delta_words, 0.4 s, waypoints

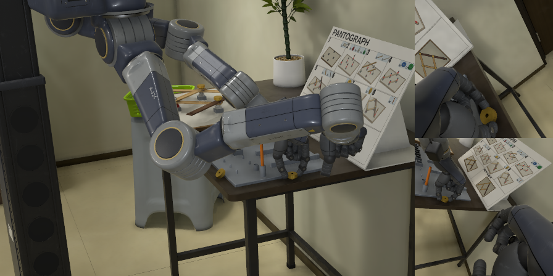R 203 495 1232, -8 95 30, 33 -26 91, 16, tips 18 25 107, 17 68 108, 6 43 74, -10 40 66, -22 39 60. L 160 610 1487, 0 100 0, -97 0 -26, 10, tips 15 -29 124, 15 -63 125, 6 -44 66, -10 -40 59, -21 -40 54. Base. Camera 629, -2 33 94, 100 6 0

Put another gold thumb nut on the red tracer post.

R open 1t500500500i500500500m500500500r500500499l500501500 L left 9 up 65 away 17 cw 3 close 10t501486496i502515495m500499497r500499498l500499498 B500500500
